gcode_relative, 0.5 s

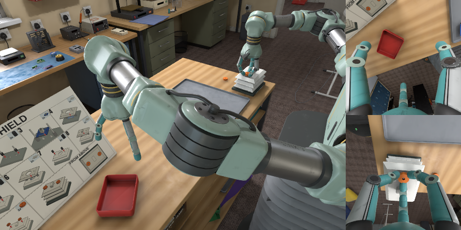R 456 -392 108, 0 0 -100, 85 -52 0, 19, tips 0 -17 146, 15 9 146, -16 8 146. L 579 328 220, 0 0 -100, 0 -100 0, 142, tips 0 82 147, 71 -41 147, -71 -41 147. Base. Camera 207 631 655, 45 -64 -62, -84 -54 -5

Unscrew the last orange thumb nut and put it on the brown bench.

T1 G91 G1 X0.4 Y0.2 Z0.5 A0.0 B-0.2 C-44.2 S26.0
T1 M100 (thumb) 0.0 -15.0 5.4
T1 M100 (index) 15.4 11.6 7.2
T1 M100 (middle) -18.0 8.3 7.3
T2 G91 G1 X0.1 Y0.4 Z-0.2
